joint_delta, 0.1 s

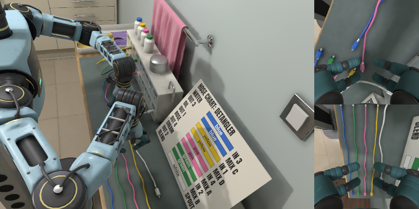R joints 77 76 -79 131 86 -90 55, 362 -262 907, 0 0 -100, 100 0 0, 24, tips 19 -20 109, 19 20 109, -19 20 109, -19 -20 109. L joints 68 15 -81 96 70 -96 -67, 408 -12 845, -1 2 -100, 83 55 0, 23, tips 19 19 109, 19 -20 109, -19 -20 109, -19 19 109. Torso joints 658. Base. Camera 224 -723 1590, 31 65 -69, 93 -34 10

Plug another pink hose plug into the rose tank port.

Rt500500500i500501499m500500500r500499499 L491477486476487518478501t500500500i500500500m500500500r500499500 B500500500
